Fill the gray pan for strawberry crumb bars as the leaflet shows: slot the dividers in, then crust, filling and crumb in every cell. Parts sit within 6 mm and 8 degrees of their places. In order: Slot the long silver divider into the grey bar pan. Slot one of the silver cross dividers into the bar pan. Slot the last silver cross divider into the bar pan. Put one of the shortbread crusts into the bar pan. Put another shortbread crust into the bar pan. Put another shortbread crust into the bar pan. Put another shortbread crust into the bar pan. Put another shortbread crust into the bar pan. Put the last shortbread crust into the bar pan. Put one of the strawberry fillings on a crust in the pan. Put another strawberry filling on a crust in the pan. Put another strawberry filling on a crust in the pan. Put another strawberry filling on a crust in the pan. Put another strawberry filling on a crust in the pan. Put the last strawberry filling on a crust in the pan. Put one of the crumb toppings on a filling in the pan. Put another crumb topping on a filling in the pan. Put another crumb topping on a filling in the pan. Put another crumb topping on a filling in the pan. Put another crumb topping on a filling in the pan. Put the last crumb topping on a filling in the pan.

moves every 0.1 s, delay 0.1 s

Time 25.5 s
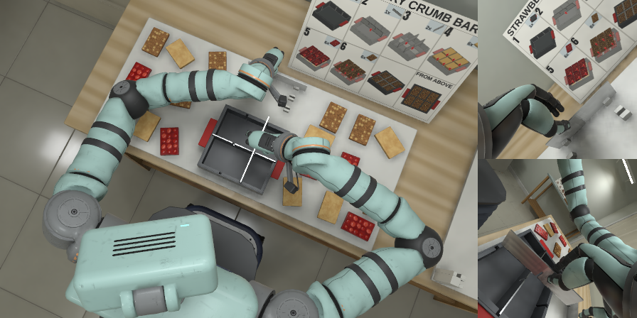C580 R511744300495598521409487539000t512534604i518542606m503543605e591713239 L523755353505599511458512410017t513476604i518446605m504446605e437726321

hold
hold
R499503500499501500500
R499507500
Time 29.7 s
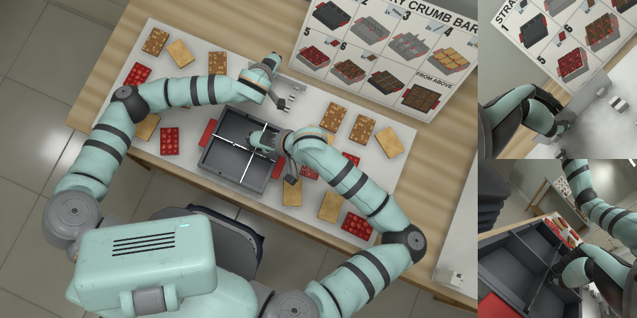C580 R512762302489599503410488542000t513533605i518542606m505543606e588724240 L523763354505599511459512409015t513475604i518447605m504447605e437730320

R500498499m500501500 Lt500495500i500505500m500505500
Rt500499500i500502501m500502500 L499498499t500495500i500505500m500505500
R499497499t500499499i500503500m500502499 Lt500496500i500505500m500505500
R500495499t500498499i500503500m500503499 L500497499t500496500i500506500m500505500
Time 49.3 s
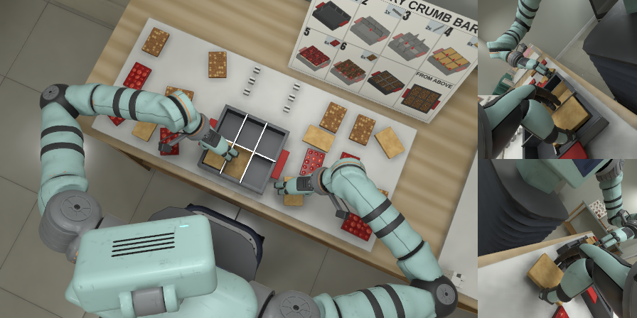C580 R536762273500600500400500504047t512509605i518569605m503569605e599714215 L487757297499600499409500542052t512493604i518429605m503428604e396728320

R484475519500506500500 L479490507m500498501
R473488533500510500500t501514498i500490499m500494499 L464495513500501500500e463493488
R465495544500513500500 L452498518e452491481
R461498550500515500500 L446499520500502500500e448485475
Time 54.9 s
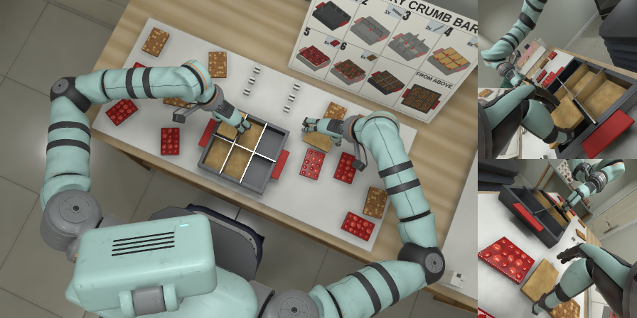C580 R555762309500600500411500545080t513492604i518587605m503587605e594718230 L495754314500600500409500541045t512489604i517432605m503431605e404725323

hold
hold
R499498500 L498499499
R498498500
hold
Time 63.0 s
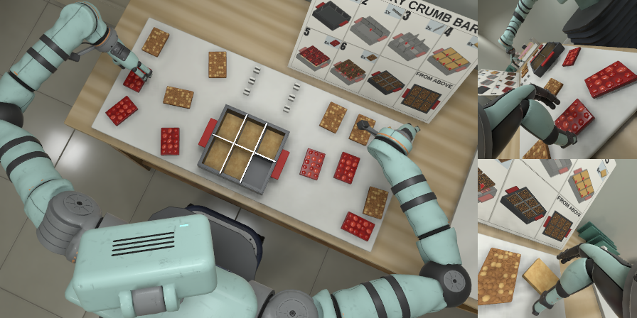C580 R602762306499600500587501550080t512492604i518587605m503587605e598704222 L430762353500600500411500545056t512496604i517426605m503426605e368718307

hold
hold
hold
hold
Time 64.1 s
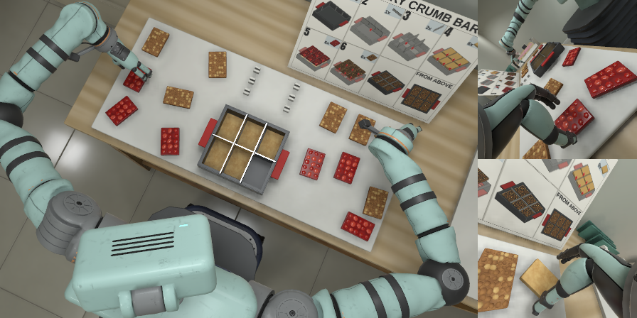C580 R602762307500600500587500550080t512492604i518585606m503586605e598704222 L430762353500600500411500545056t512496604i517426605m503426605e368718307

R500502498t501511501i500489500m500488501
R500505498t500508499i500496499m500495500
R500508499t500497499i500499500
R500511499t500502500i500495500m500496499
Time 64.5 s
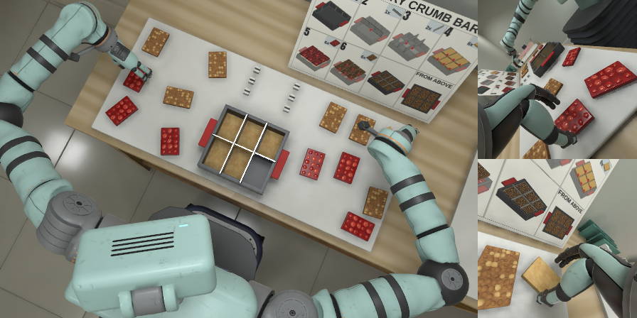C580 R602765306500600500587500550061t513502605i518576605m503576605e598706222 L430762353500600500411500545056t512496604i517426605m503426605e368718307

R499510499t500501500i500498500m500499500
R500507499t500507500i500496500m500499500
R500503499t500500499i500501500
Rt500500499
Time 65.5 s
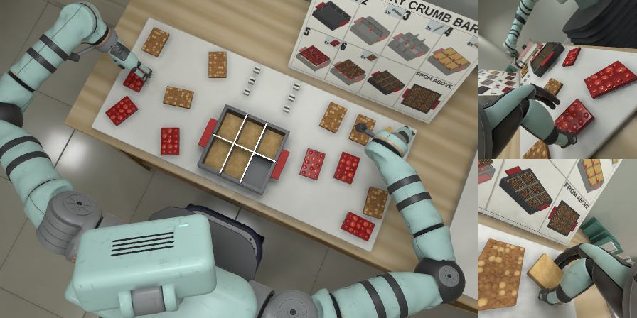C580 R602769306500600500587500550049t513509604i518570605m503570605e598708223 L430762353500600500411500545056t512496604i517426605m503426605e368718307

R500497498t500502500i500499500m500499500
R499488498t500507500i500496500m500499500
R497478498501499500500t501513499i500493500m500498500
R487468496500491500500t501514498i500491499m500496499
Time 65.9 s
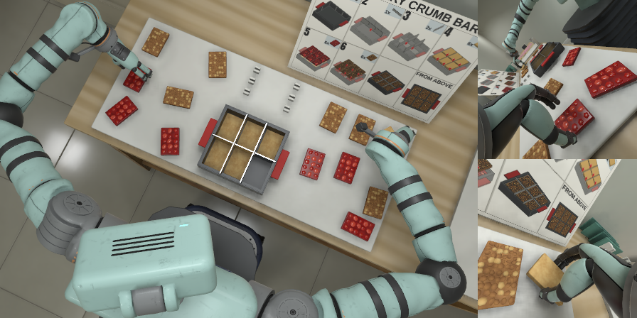C580 R602764306500600500587500550046t513510605i518569605m503570605e599705222 L430762353500600500411500545056t512496604i517426605m503426605e368718307

R474464493500482500500t501514498i499490499m500494499
R462474490500473500500i499489499
R452488488500467500500
R449495487500464500500i500490499
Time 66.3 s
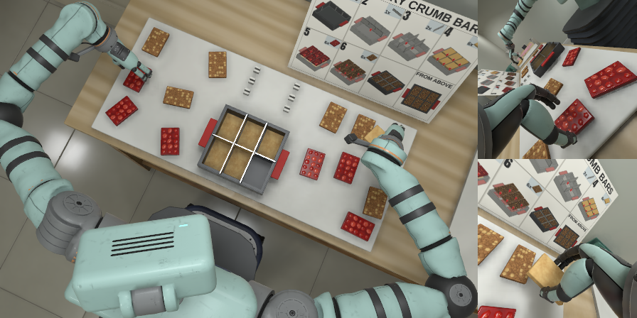C580 R583754302501600500557499582045t513511604i517568605m503569605e600700215 L430762353500600500411500545056t512496604i517426605m503426605e368718307

R449498487500463501500
R448499487499463501500
R448499488499463501500
R448499488500463501500
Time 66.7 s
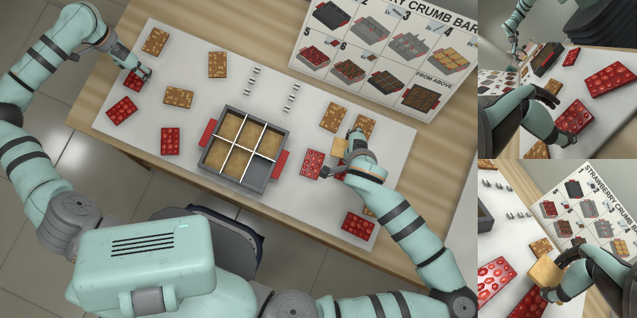C580 R564754297501600500511500599045t513511604i518568605m503569605e600700211 L430762353500600500411500545056t512496604i517426605m503426605e368719307

R447499487500463501500e500501506
R447499487500463501500
R448499487499463501500
R448499487499463501500
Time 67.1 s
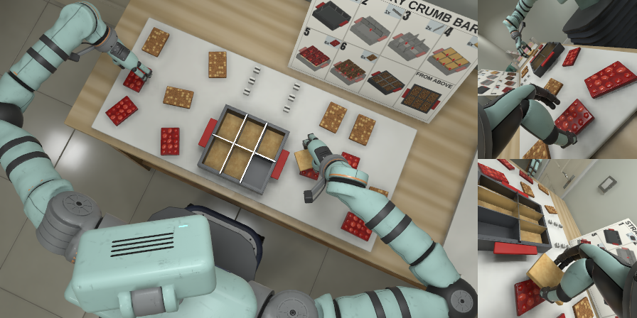C580 R541754292501600500457500590045t513511604i518568605m503569605e600701216 L430762353500600500411500545056t512496604i517426605m503426605e368719307

R448499487500463501500
R448499487500464501500
R451499488500466501500
R462500490500473501500
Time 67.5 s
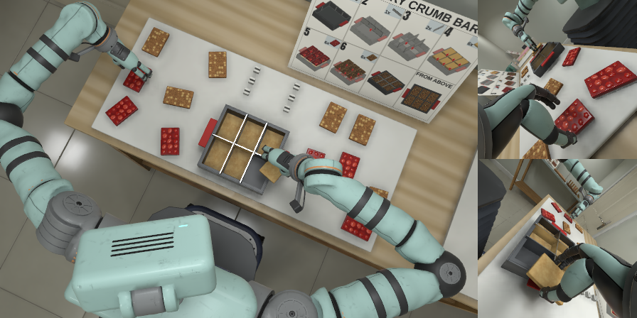C580 R519754287501600500417500556045t513511604i518568605m503569605e596706230 L430762353500600500411500545056t512496604i517426605m503426605e368718307

R475501493500482501500
R488501496500491501500
hold
R500499498
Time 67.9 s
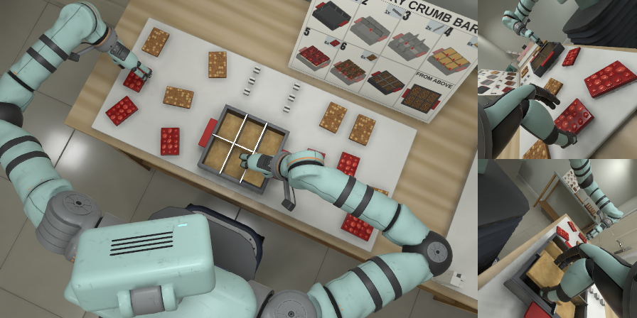C580 R512755285500600500409500541045t513511604i518568605m503569605e594708235 L429762353500600500411500545056t512496604i517426605m503426605e368718307

hold
hold
hold
R500502499499500500500 L501507499
R501506500499499500500 L502514498
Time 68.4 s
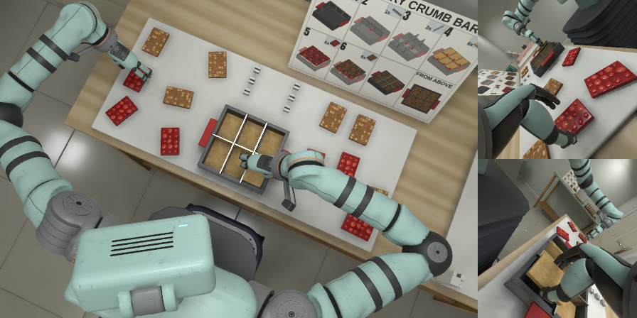C580 R512755285500600500409500541045t513511604i518568605m503569605e593708235 L430764353500600500411500545056t512496604i517426605m503426605e369719307

R501506500 L501513498
R501504499 L500509499
R500502498 L500504499
hold
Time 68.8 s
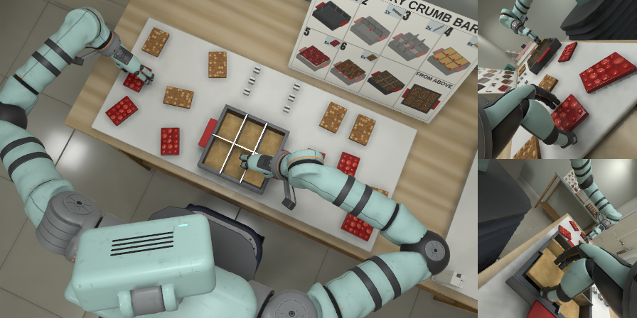C580 R512758286500600499409500540045t513511604i518568605m503568605e593710235 L430768353500600500411500545056t512496604i517426605m503426605e369722307

hold
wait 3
Rt500514498 L501498498
L502498498
hold
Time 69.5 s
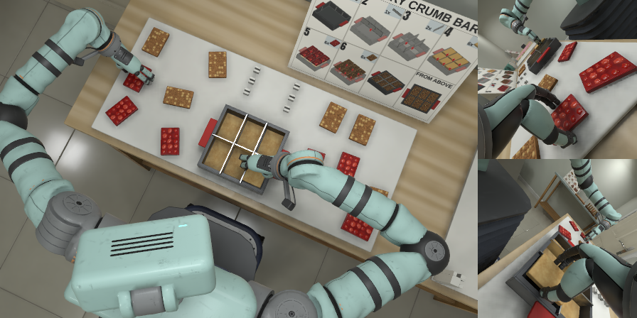C580 R512758285500600499409500541045t513510604i518568605m503568605e593710235 L430768353500600500411500545056t512496604i517426605m503426605e369722307

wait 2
R501499499t500507500i500495500m500498500 Lt501494500i500505500m500505500
Rt501500500i500500501m500499500 L500499499500501500500
R501498499t500499500i500501500m500501500 Lt500494500i500505500m500505500
Rt500499500i500502500m500502500 L501497498t500499500i500501500m501500500
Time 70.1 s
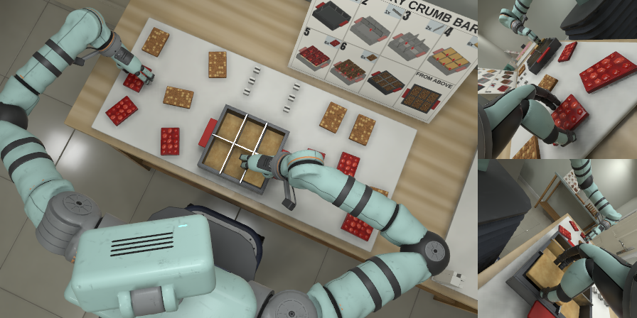C580 R512758286500600499409500540047t513509604i518569606m503569605e593710235 L430769353500600500411500546048t513491604i517430605m503430605e370722307

R500498499t500499500i500502499m500503500 L502488496t500494500i500504500m500501500
R500496499t500498500i500503500m500503500 L506478493t501488499i500507500m500503500
R502492499t500496500i500504500m500503500 L519468482500499500500t501486498i500508499m500504499
R507488499 L533463470i500508499m500504499
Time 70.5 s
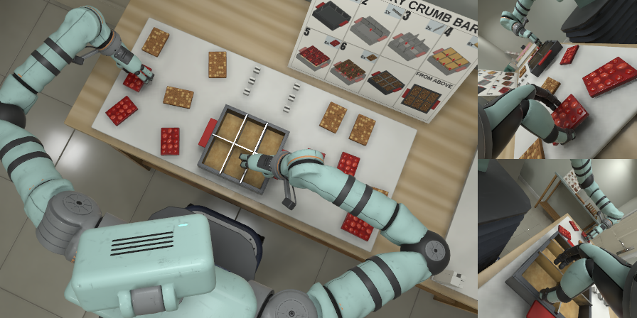C580 R512757286500600499409500540052t513507604i518572606m503572605e594709235 L432762351500600500411500546046t513490604i517431605m503431605e368718307

R521490501500499500500t500498500m500502500 L544474460500499500500t501486498i500510499m500506499
R535495504500498500500 L550487455
R545498506500497500500 L552495453499499500500
R551500507501497500500 L552497453
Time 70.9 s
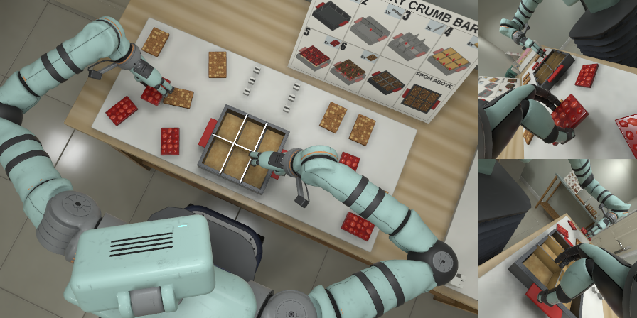C580 R526754288500600499407500538057t513505604i518574606m503574605e597706227 L455754332499600500410499544045t513489604i518432605m503431605e372718310

R552508507500497500500 L551498453500499499500
R548516507500497499500 L551498453e534517516
R537518505 L551498453500499498500e542518517
R524515503500499499500 L551498454500498499500e548514517
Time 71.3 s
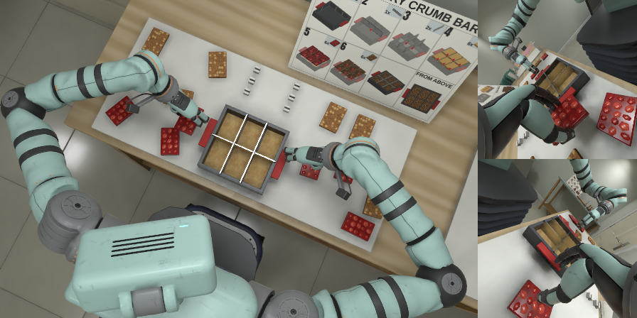C580 R547760291499600500406500534057t513505604i518574606m503574605e599709220 L477754312499600501410499543045t513489604i518432605m503431605e387723318

R511508501 L550498454
L548498456499499499500
R500499499 L537500465
L523501476
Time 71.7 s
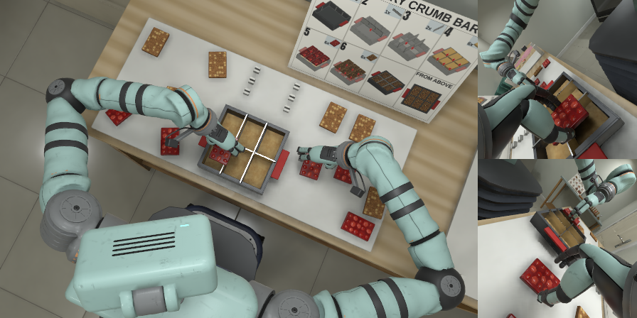C580 R550762292500600499406500534057t513505604i518574606m503574605e599710219 L496754296499600500409499541045t513489604i518432605m503431605e408726323

L511500488
hold
L499499499
hold
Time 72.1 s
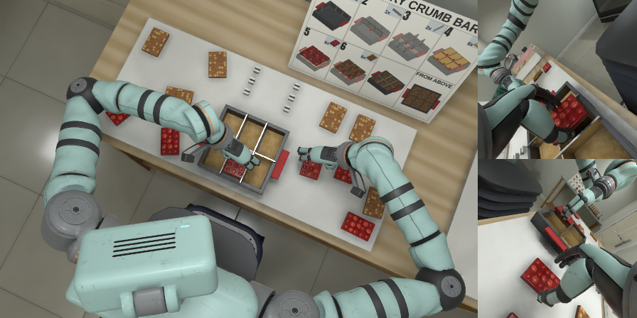C580 R550762292500600500406500534057t513505604i518574606m503574605e599710219 L500754291499600500409499541045t513489604i518432605m503431605e412727323

hold
hold
hold
L498499500
hold
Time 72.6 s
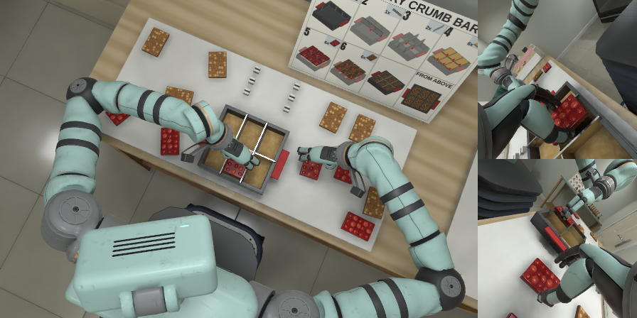C580 R550762292500600500406500534057t513505604i518574606m503574605e599710219 L500755291499600500409500541045t513489604i518432605m503431605e412727323

hold
hold
R498507499 L499502499
R498515499 L498505499
R499514499 L498505499500499500500
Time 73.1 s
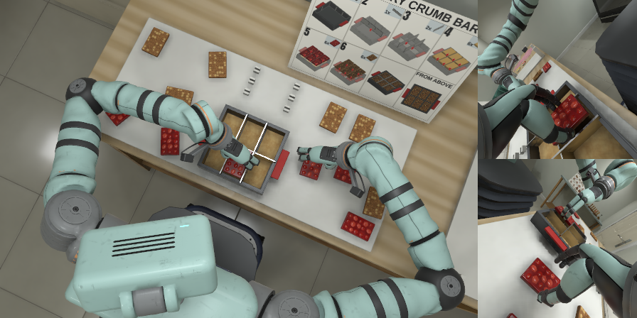C580 R550766292500600499406500534057t513505604i518574606m503574605e599712219 L500756291500600500409500541045t513489604i518432605m503431605e411728323

R499509500 L499504499
L499502499
R499500499
hold
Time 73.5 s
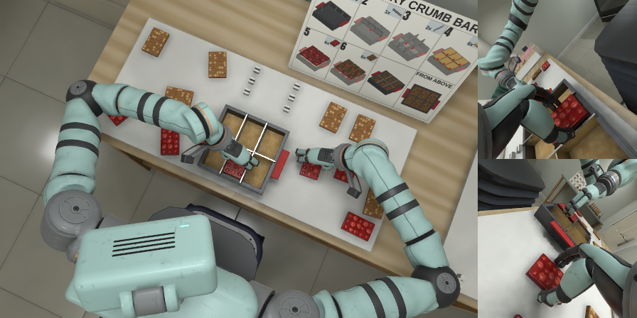C580 R550768292500600499406500534057t513505604i518574606m503574605e598714220 L500757291500600500409500540045t513489604i518432605m503431605e411729322

hold
Rt500503500i500498500m500497500 Lt500490499i500507499m500504499
R499499499501499500500t500505500i500496500m500495500 L499498500t500496500i500503500m500501500
Rt500505500m500495500 Lt500501500i500499500m500499500
R499497500500500500500t500505500i500496500m500495500 Lt500501500i500498500
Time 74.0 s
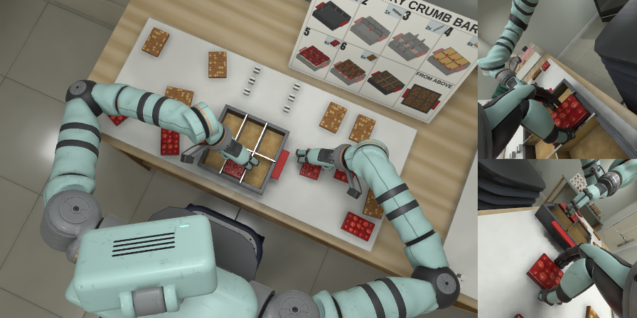C580 R550769292500600500406500533049t513508605i518571606m503570605e598714219 L500757292499600500409500540047t513491604i518431605m503431605e411729322

R498488500t500504500i500496500m500496500 L499497499t500501500i500498500m500498500
R495478501t500502500i500499500m500499500 L499496499t500502500i500498500m500497500
R482469506500501500500t500508500i500497500m500499500 L497492500t500505500i500496500m500496500
R467464513500502500500t500513498i500494499m500497499 L493488501500499499500t500504500
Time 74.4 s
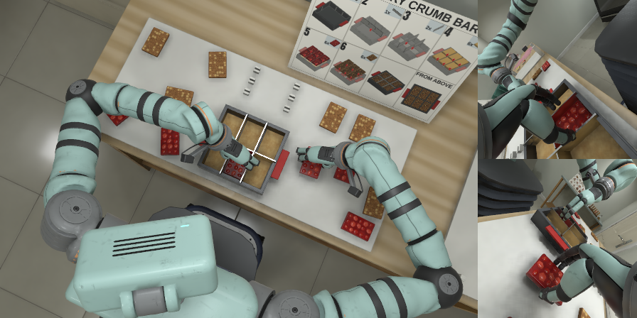C580 R547760293500600500406500534047t513509605i518569606m503569605e598710222 L499756292499600500409500540053t513493604i518428605m503427605e411728323

R451474521500503500500t501514498i499492499m500496499 L480491506500495499500i500498500e479496499
R440488526500503500500t501514498i499491499m500493499 L466495511500490500500e462497495
R435495528500503500500i500490499 L456498515500488500500
R438497526501504501500 L451499516500487500500
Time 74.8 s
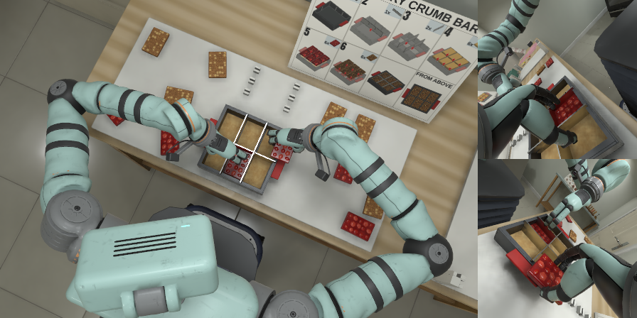C580 R519754305500600499408501538045t513511604i518569605m503569605e591709241 L484754297501600500403501526057t513495604i518426605m503426605e395726320

R452500519501503501500 L450499516500486501500
R469501511 L451500515500486501500
R485501504501501500500 L452508515500486501500
L455516515500487501500e451484463
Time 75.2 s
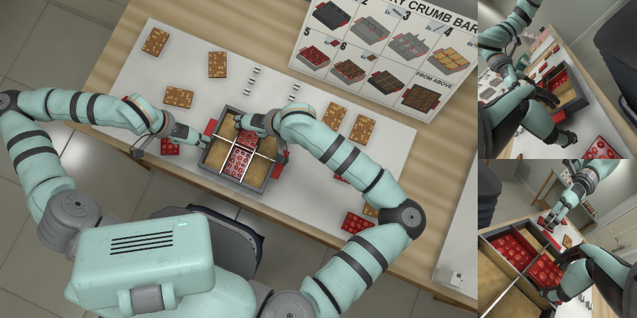C580 R508754310500600500409501541045t513511604i518569605m503569605e582710252 L465755304501600500400501507057t513496604i518426605m503426605e369717308

L465517511500490501500e465489469
L477515507500493501500
L489509503
hold
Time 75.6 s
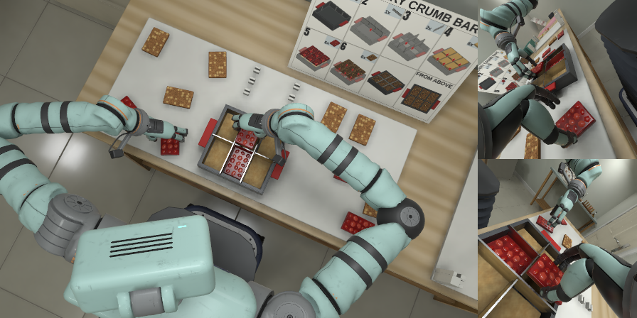C580 R507755310500600500409500541045t513511604i518569605m503569605e582710252 L453762307500600500400500497057t513496604i518426605m503426605e358713298

hold
hold
hold
hold
hold
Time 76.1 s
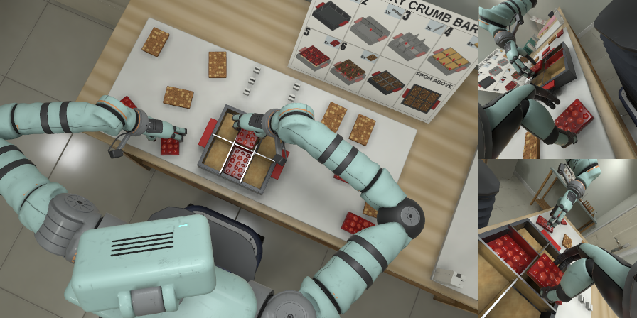C580 R508755310500600500409500541045t513511604i518569605m503569605e582710252 L453762307500600500400500497057t513496604i518426605m503426605e358713298

R501498499 L501498499
hold
hold
hold
R501502498 L501508498501501500500
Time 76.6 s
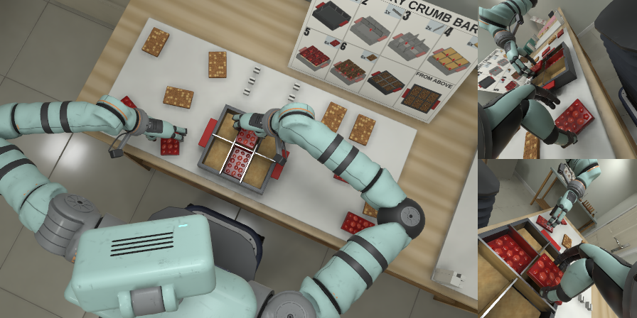C580 R508754310500600500409500541045t513511604i518569605m503569605e582710252 L454762307500600500400500497057t513496604i518426605m503426605e358713298

R501506498 L502515498501502500500
R501506498 L502514499
R500504498501500500500 L501509499
R500502498 L500504499
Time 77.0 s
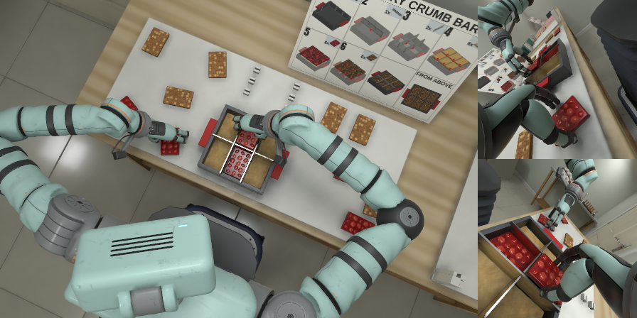C580 R508758310500600501409500541045t513511604i518569605m503569605e583712252 L454768307500600500400500498057t513496604i518426605m503426605e359718298

hold
Rt499514498i499491499m501494499
hold
hold
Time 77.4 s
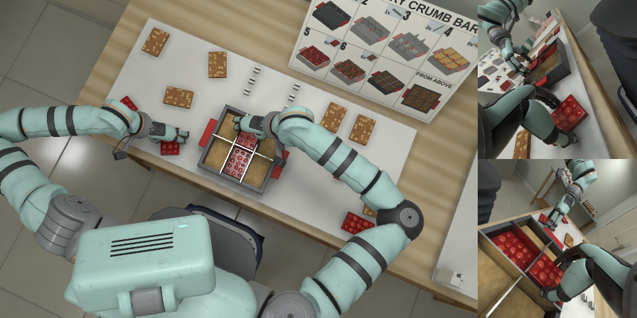C580 R508758310500600501409500541045t512511604i518568605m504569605e583712252 L454768307500600501400500498057t513496604i518426605m503426605e359719298

hold
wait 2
Rt501507500i500496500m500497500 Lt500494500i500505500m500505500
R501498500t501500500i500500501m500499500 L500499499
Rt500499500i500501500m500501500 Li500505500m500505500
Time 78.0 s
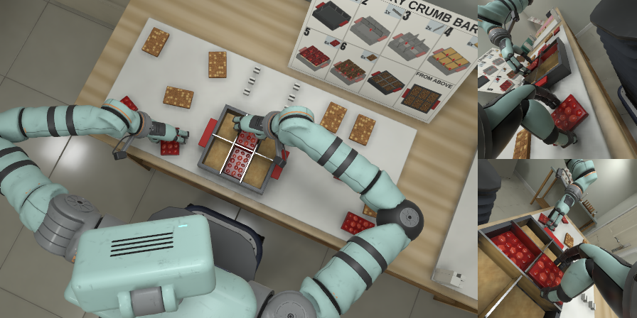C580 R508758310500600501409500541046t512510604i518569605m504569605e583712252 L454768307500600501400500498052t513493604i518429605m503428605e359719298

R500498499t500499500i500502500m500502500 L501497498t500499500i500501500m500502500
R500497498t499499500i500502500m500503500 L503489497500501500500t500495500i500503500
R500496498t499498500i500503500m500503500 L508479496500503500500t500489499i500506500m500502500
R502492498t500496500i500503500m500503500 L525468491500509499500t501485498i500509499m500503499
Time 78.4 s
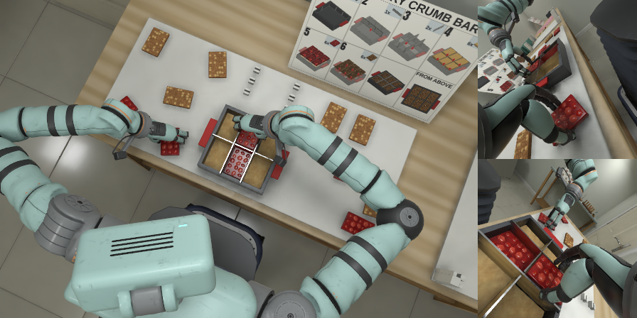C580 R508757310500600501409500541050t512508604i518571606m504571605e583711252 L455766307500600500400500500047t513491604i518431605m503430605e360717300

R508488497 L544464485499516499500m500504499
R523490492500499501500 L557475481500522500500t501486498i499510499m500506499
R538495487m500501500 L561488480500523500500
R548498483500499500500 L549496483500518500500
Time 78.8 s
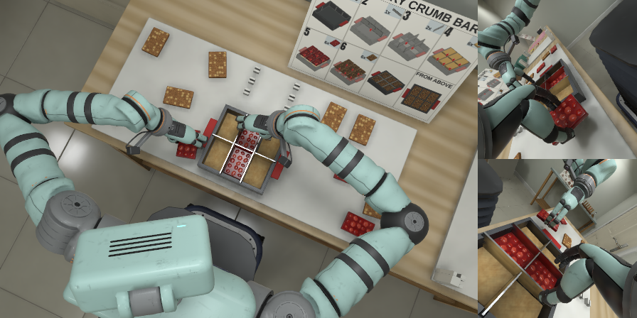C580 R515754308500600501408499540056t512505604i518574606m504574605e588710245 L475754301500600500403500526045t513489604i518431605m503431605e386723317

R553498481 L532500487500512500500i500510499
R555498479499499500500 L514500492500506499500
R554498480e515493464
R554499481499498499500e512492466
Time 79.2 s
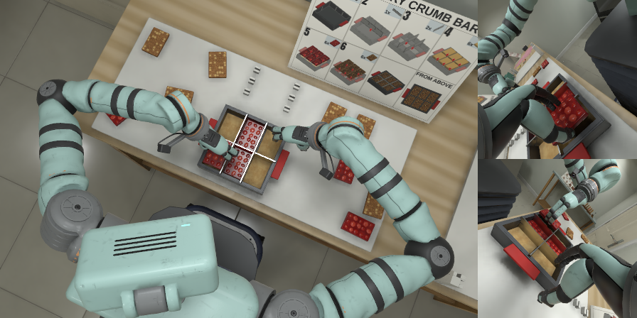C580 R539754300499600501408499539056t512505604i518574606m504574605e597707227 L487754297500600500409500540045t513489604i518431605m503431605e396725321

R555501482e509495468 L499499500
R556508482e506499472
R553516482499499500500e504502477
R540518485
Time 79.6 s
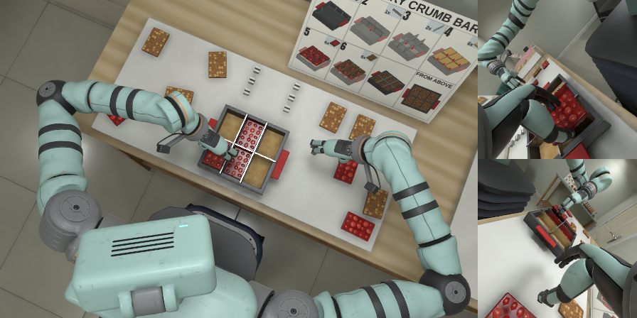C580 R563756292499600500407499537056t512504604i518574606m504574605e600706214 L487754297500600500408500540045t513489604i518431605m503431605e396725321

R526516490
R512508495
R502501499
R499499500500500499500
